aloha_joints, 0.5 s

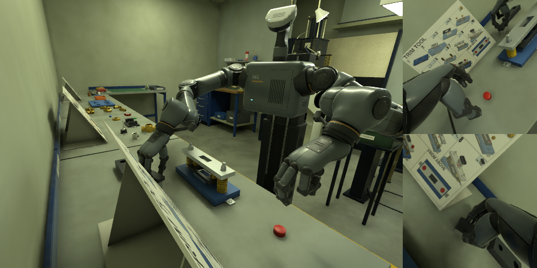R joints 68 34 -74 77 45 -57 60, 718 -32 908, 1 1 -100, 99 14 1, 25, tips 17 26 123, 25 67 125, 6 68 124, -13 40 62. L joints 16 64 -7 109 68 -70 2, 582 354 978, -1 0 -100, -91 41 1, 63, tips 17 -7 124, 27 -86 125, 6 -86 125, -13 -40 66. Torso joints 658. Base. Camera 998 480 1232, -65 -69 -31, -73 68 2
[0.278, 1.120, -0.125, 1.907, 1.194, -1.214, 0.031, 0.65, 0.017, -0.007, 0.124, 0.027, -0.086, 0.125, 0.006, -0.086, 0.125, -0.013, -0.040, 0.066, 1.189, 0.590, -1.286, 1.339, 0.779, -0.993, 1.049, 0.26, 0.017, 0.026, 0.123, 0.025, 0.067, 0.125, 0.006, 0.068, 0.124, -0.013, 0.040, 0.062, 0.658, 0.000, 0.000, 0.000]

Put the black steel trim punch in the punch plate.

[0.275, 1.121, -0.122, 1.909, 1.194, -1.213, 0.031, 0.65, 0.017, -0.006, 0.124, 0.027, -0.087, 0.125, 0.006, -0.086, 0.125, -0.013, -0.040, 0.066, 1.195, 0.599, -1.278, 1.357, 0.785, -1.007, 1.049, 0.10, 0.018, 0.043, 0.118, 0.025, 0.058, 0.123, 0.006, 0.059, 0.121, -0.013, 0.041, 0.057, 0.658, 0.000, 0.000, 0.000]
